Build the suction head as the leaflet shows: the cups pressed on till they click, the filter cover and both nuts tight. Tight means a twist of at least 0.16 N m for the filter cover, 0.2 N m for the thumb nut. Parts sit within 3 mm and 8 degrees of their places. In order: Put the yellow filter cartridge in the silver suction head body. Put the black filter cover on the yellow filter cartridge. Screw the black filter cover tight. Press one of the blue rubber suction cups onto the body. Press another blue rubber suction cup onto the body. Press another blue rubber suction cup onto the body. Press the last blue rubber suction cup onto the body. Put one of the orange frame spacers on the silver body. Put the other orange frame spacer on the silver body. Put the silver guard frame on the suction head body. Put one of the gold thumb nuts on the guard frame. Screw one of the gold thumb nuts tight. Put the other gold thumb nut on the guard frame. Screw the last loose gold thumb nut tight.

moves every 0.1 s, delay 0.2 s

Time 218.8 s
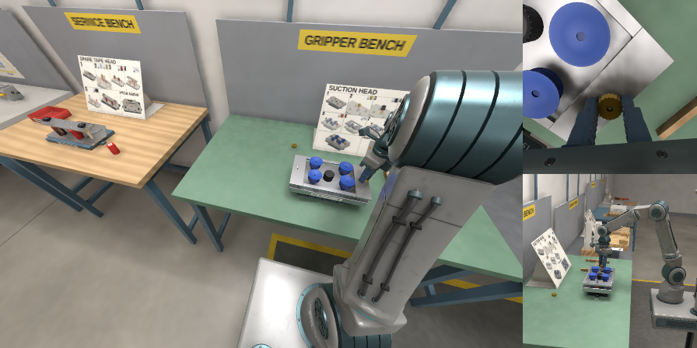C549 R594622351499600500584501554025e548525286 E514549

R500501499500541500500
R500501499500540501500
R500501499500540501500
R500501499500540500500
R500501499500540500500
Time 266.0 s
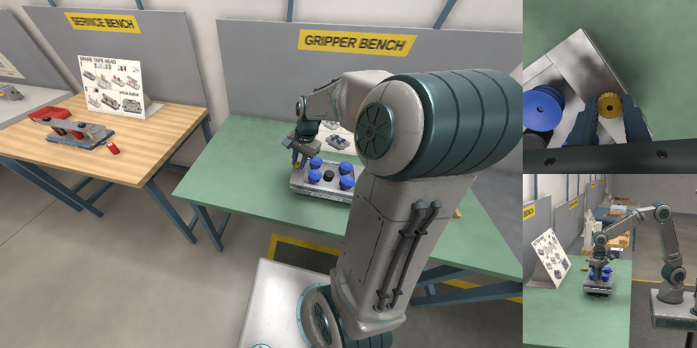C549 R535620366501600499426501568025e539525287 E514549

R500503500
R500502501
hold
R500500500
hold
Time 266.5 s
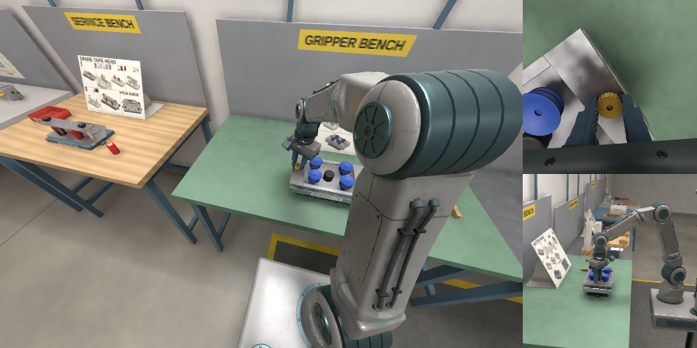C549 R535622366500600499427501568025e539525287 E514549

hold
R500501500
R501502500500502500500
R501502500500516500500
R501502500500531500500
R501502500500539500500
R501502500500540500500
R501501500500541500500
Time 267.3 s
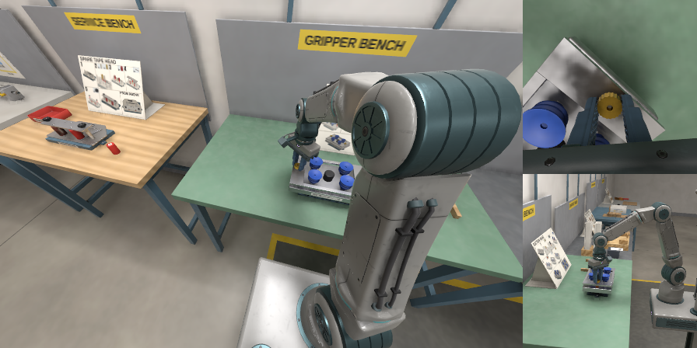C549 R535622366500600499449501586025e539525287 E514549

R500501500500541500500
R500501500500540500500e492500500
R500501499500540500500
R500501499500540500500
R500501499500540500500
